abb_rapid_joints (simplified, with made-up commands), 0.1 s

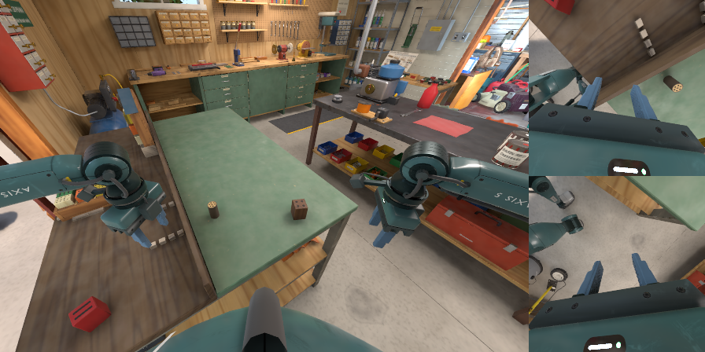R joints 74 67 -77 123 -97 92 -20, 377 -276 191, 0 -1 -100, 96 -26 1, 52. L joints 90 67 -95 122 -93 85 -49, 378 271 190, 1 0 -100, 97 -25 1, 52. Torso joints 470. Base. Head 0 40. Camera 116 0 588, 77 0 -64, 0 -100 0
T_ROB_R: MoveAbsJ [74.0,67.1,-76.9,122.5,-96.6,92.0,-20.2], v10, fine, tool0;
T_ROB_R: g_MoveTo 52.3;
T_ROB_L: MoveAbsJ [89.6,67.1,-95.1,122.4,-93.3,85.1,-49.2], v10, fine, tool0;
T_ROB_L: g_MoveTo 52.2;
Set_torso [470.3];
Set_base [0.0,0.0,0.0];
Set_head [0.1,39.9];

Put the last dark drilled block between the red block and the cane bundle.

T_ROB_R: MoveAbsJ [74.0,67.3,-76.9,122.9,-96.7,91.9,-20.1], v200, fine, tool0;
T_ROB_L: MoveAbsJ [89.7,67.2,-95.1,122.6,-93.3,85.1,-49.1], v80, fine, tool0;
Set_base [15.1,-3.9,2.1];
